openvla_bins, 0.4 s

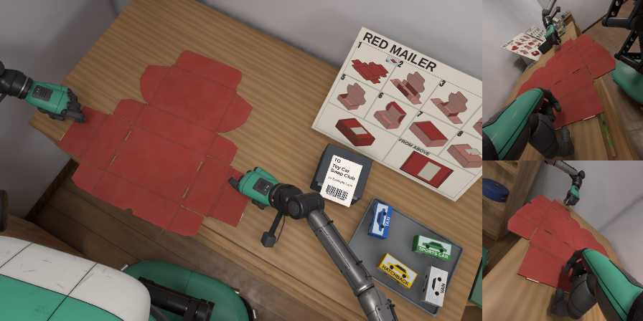R 14 90 973, -14 25 96, -80 -60 4, 20, tips 17 22 106, 17 71 107, 6 43 74, -10 40 66, -22 39 60. L -464 -109 1038, 14 36 92, -97 -14 20, 21, tips 16 -22 107, 17 -72 108, 6 -44 74, -10 -40 66, -22 -39 60. Base. Camera 960, 2 -34 -94

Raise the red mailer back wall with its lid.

123 134 140 126 129 129 54 128 128 128 128 128 128 128 128 128 128 128 128 128 128 128 132 136 139 127 127 130 57 128 128 128 128 128 128 128 128 128 128 128 128 128 128 128 128 128 128
